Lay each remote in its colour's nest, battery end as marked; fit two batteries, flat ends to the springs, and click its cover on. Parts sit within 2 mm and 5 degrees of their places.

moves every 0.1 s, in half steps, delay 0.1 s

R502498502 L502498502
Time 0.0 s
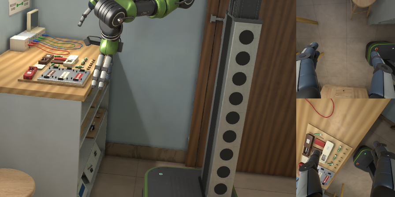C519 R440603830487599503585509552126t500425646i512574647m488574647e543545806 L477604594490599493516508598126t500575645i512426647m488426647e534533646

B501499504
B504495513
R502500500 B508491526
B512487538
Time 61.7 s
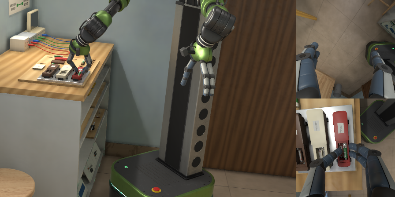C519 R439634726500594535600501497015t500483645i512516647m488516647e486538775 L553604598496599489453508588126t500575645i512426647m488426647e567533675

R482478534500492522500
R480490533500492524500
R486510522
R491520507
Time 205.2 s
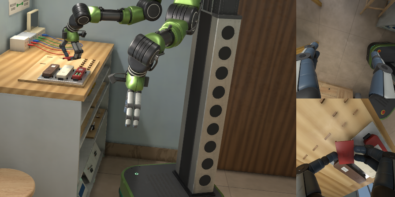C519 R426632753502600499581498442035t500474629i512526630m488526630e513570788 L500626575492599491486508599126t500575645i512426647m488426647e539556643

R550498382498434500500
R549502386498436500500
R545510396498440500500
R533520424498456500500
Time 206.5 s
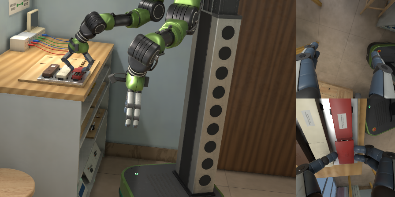C519 R438638724502600500600498494035t500474629i512526630m488526630e515570784 L500626575492599491486508599126t500575645i512426647m488426647e539556643

R503504505500498502500
hold
R502500502
hold
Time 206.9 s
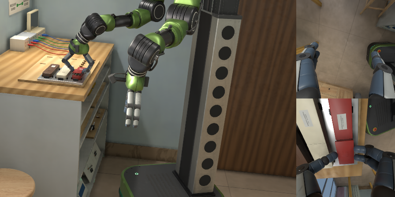C519 R438638725501600500600499495035t500474629i512526630m488526630e515570785 L500626575492599491486508599126t500575645i512426647m488426647e539556643

hold
R502504502
R502508502500502502500
R502512502
R502512502
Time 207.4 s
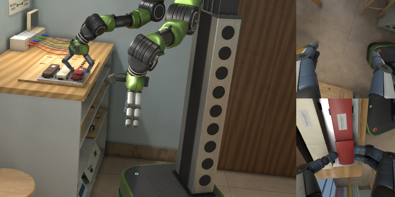C519 R438639725501600500600499495035t500474629i512526630m488526630e515570785 L500626575492599491486508599126t500575645i512426647m488426647e539556643

R500512502
R500512502
hold
hold
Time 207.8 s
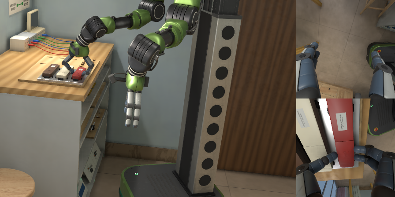C519 R438642725500600500600500494035t500474629i512526630m488526630e515570784 L500626575492599491486508599126t500575645i512426647m488426647e539556643

hold
R502500502
R502498502i500499500m500499500
Rt500501500
Rt500499500i500501500m500501500
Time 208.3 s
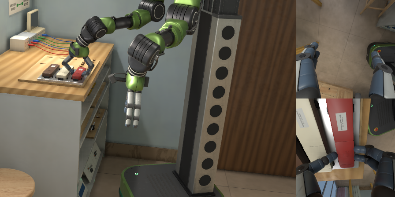C519 R438642725500600500600500494036t500473629i512526630m488526630e515570784 L500626575492599491486508599126t500575645i512426647m488426647e539556643

Rt500498500i500502500m500502500
Rt500497500i500503500m500503500
hold
hold
Rt500499500i500501500m500501500
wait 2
R502478502
R503458505498500502500
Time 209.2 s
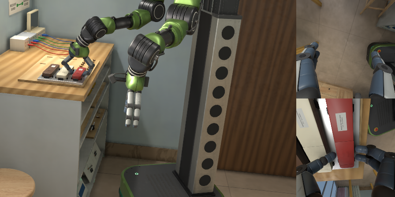C519 R438642725500600500600500494042t500470629i512529630m488529630e515570785 L500626575492599491486508599126t500575645i512426647m488426647e539556643

R509446510490500511500
R519450517484500522500
R527456523479500529500
R534464528476500533500t500497500i500503500m500502500
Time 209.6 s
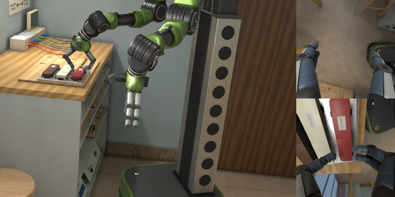C519 R439633726492600494600507494042t500470629i512529630m488529630e523571792 L500626575492599491486508599126t500575645i512426647m488426647e539556643

R539470533474500532500
R545474536472500532500m500502500
R554474543472500532500
R561474548475500530500
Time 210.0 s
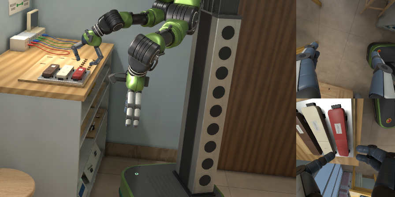C519 R446627731474594479596525491047t500468629i512532630m488531630e537570808 L500626576492599491486508599126t500575645i512426647m488426647e539555642

R559478546482498523500
R552482541490498514500
R538488530495500507500
R527494523
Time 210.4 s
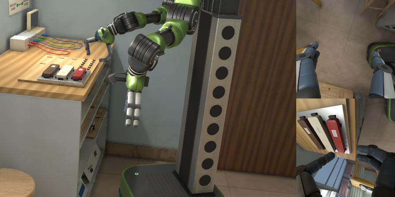C519 R456623739462587469592537489047t500467629i512532630m488531630e546565821 L500626576492599491486508599126t500575645i512426647m488426647e539555642

R514498512498500502500
R507498507
hold
hold
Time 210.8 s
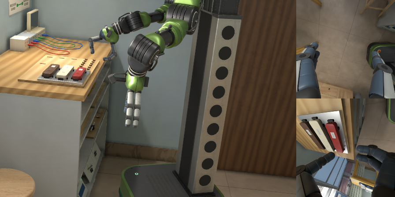C519 R458623740461586468592537488047t500467629i512532630m488531630e547564823 L500626575492599491486508599126t500575645i512426647m488426647e539555642

hold
hold
hold
hold
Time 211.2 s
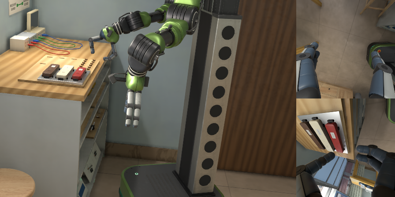C519 R458623741461586468592537488047t500467629i512532630m488531630e548564823 L500626575492599491486508599126t500575645i512426647m488426647e539555642

hold
hold
hold
hold
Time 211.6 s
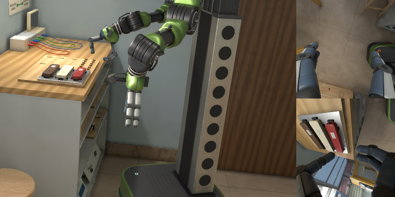C519 R458623741461587468592537488047t500467629i512532630m488531630e548564823 L500626575492599491486508599126t500575645i512426647m488426647e539555642

done
